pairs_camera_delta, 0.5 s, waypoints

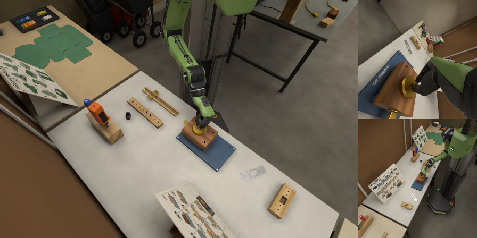R 93 29 803, -27 78 57, 68 57 -46, 0, tips 15 37 124, 16 55 126, 7 45 66, -10 42 58. Base. Camera 806, 1 -54 -84

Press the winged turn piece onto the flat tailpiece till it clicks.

position x=+0 y=+2 z=+2 rotation rx=+0.0 ry=+0.0 rz=+0.1 grip=+1 thumb thumb_x=+1 thumb_y=+7 thumb_z=-2 index index_x=+1 index_y=-8 index_z=-2 middle middle_x=+0 middle_y=+0 middle_z=-1 ring ring_x=+0 ring_y=+0 ring_z=-1 | base forward=+0 left=+0 turn_left=+0.0
